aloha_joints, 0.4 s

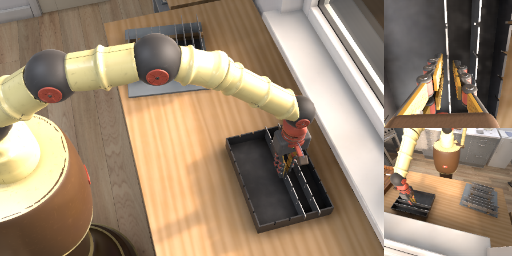R joints 16 58 16 56 0 51 -99, 767 -212 56, -1 0 -100, 99 -12 -1, 16. Torso joints 355. Base. Camera 274 -799 1284, 19 55 -81, 93 -37 -3
[0.281, 1.007, 0.275, 0.978, -0.001, 0.882, -1.736, 0.12, 0.355, 0.000, 0.000, 0.000]

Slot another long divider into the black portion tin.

[0.281, 0.981, 0.274, 0.992, 0.000, 0.894, -1.736, 0.12, 0.355, 0.000, 0.000, 0.000]
